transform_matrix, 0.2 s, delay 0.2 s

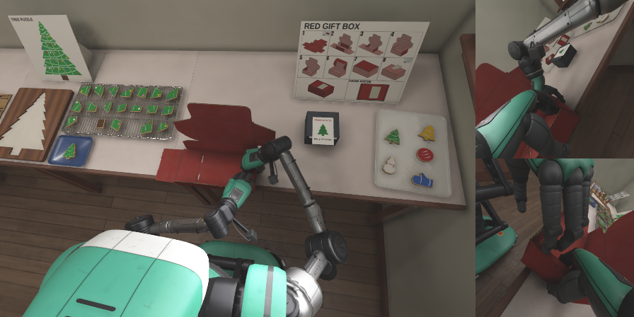R 467 -121 823, 0 -10 -100, -7 99 -10, 16, tips 15 35 124, 21 67 125, 4 66 125, -13 63 122, -28 65 110. L 366 -95 890, 26 9 -96, -88 43 -20, 80, tips 15 1 124, 21 -94 125, 4 -95 125, -12 -95 122, -28 -96 107. Base. Camera 149 -210 1764, 36 16 -92, 13 -98 -12
right matrix: -0.998 -0.068 0.004 0.467 -0.068 0.993 -0.098 -0.121 0.002 -0.098 -0.995 0.823; gripper: 0.016; thumb: 0.015 0.035 0.124; index: 0.021 0.067 0.125; middle: 0.004 0.066 0.125; ring: -0.013 0.063 0.122; little: -0.028 0.065 0.110
left matrix: -0.400 -0.880 0.257 0.366 -0.897 0.434 0.087 -0.095 -0.188 -0.196 -0.962 0.890; gripper: 0.080; thumb: 0.015 0.001 0.124; index: 0.021 -0.094 0.125; middle: 0.004 -0.095 0.125; ring: -0.012 -0.095 0.122; little: -0.028 -0.096 0.107
base: 0.000 0.000 0.000

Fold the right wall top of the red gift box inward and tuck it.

right matrix: -0.998 -0.068 0.003 0.468 -0.068 0.993 -0.097 -0.121 0.004 -0.097 -0.995 0.822; gripper: 0.000; thumb: 0.016 0.050 0.118; index: 0.020 0.060 0.123; middle: 0.004 0.062 0.124; ring: -0.013 0.060 0.121
left matrix: -0.405 -0.885 0.228 0.365 -0.894 0.436 0.106 -0.094 -0.194 -0.161 -0.968 0.882; gripper: 0.065; thumb: 0.015 0.002 0.124; index: 0.023 -0.084 0.126; middle: 0.004 -0.094 0.125; little: -0.028 -0.096 0.106
